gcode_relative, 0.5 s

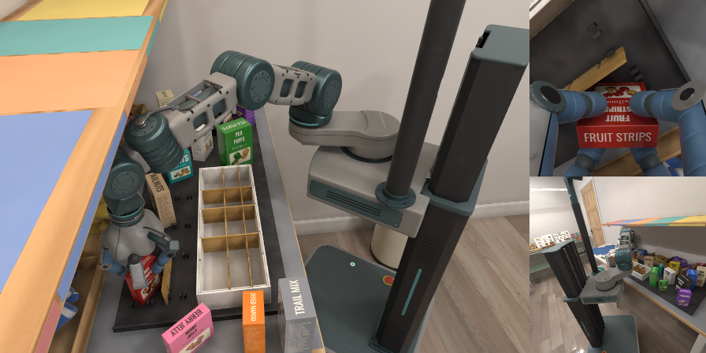R 316 596 84, 7 0 -100, 66 75 5, 35, tips 0 -27 157, 28 0 157, 0 27 157, -27 0 157. Base. Camera -158 868 704, 42 -66 -62, -85 -53 -1

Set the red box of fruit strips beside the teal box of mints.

G91 G1 X2.1 Y-4.5 Z10.6 A0.7 B-1.3 C2.0 S17.6
M100 (thumb) 0.0 3.9 -1.2
M100 (index) -5.8 0.0 -2.7
M100 (middle) 0.0 -5.9 -2.7
M100 (ring) 5.4 0.0 -2.5
